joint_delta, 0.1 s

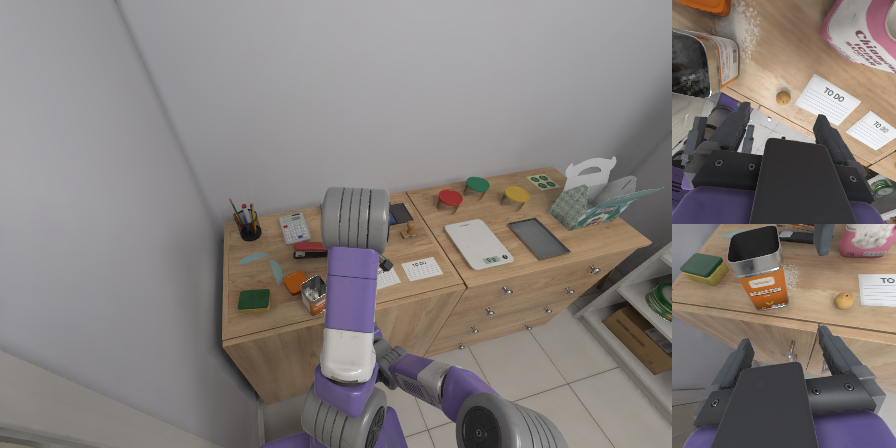R joints -55 79 16 98 -50 -22 -2, 103 418 39, -29 76 -58, 93 36 0, 94. L joints 44 12 -24 115 -5 36 48, 176 538 108, -1 0 -100, 93 37 -1, 92. Torso joints 230. Camera -10 77 850, 17 67 -72, 97 -25 0

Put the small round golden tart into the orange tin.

L499524506523512454504465
